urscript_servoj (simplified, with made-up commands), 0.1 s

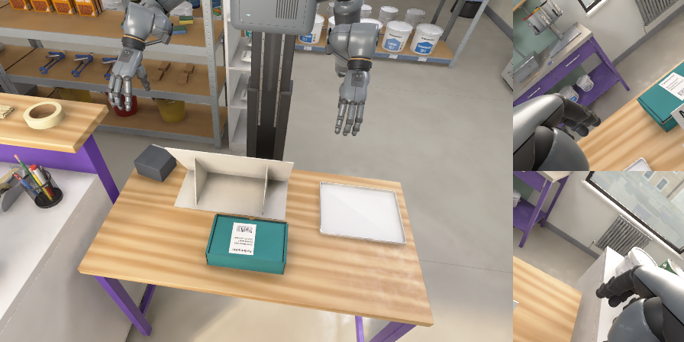R joints -26 54 10 141 30 -72 41, 430 -379 1201, 5 -1 -100, 98 -21 5, 96, tips 17 -13 122, 29 105 124, 6 107 125, -18 107 121. L joints -8 16 -7 144 9 -98 16, 425 250 1202, -2 -1 -100, -100 2 2, 96, tips 17 13 122, 29 -106 123, 6 -107 125, -18 -107 121. Torso joints 919. Base. Camera 1190 79 1752, -68 -7 -73, -13 99 3
right: servoj([-0.4597, 0.9386, 0.1708, 2.4557, 0.5232, -1.2487, 0.7234])
right: rq_move(0)
right: set_thumb([0.017, -0.013, 0.122])
right: set_index([0.029, 0.105, 0.124])
right: set_middle([0.006, 0.107, 0.125])
right: set_ring([-0.018, 0.107, 0.121])
left: servoj([-0.1438, 0.2844, -0.1259, 2.5132, 0.1642, -1.7059, 0.2732])
left: rq_move(0)
left: set_thumb([0.017, 0.013, 0.122])
left: set_index([0.029, -0.106, 0.123])
left: set_middle([0.006, -0.107, 0.125])
left: set_ring([-0.018, -0.107, 0.121])
set_torso([0.919])
set_base([0.000, 0.000, 0.0000])

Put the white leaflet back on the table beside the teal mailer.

right: servoj([-0.4602, 0.9382, 0.1696, 2.4568, 0.5213, -1.2487, 0.7244])
right: set_index([0.029, 0.106, 0.124])
right: set_middle([0.006, 0.107, 0.124])
left: servoj([-0.1325, -0.0413, -0.0231, 2.5115, -0.0174, -1.7423, -0.0538])
left: set_index([0.029, -0.106, 0.124])
left: set_middle([0.006, -0.106, 0.125])
set_base([0.000, 0.000, -0.0003])
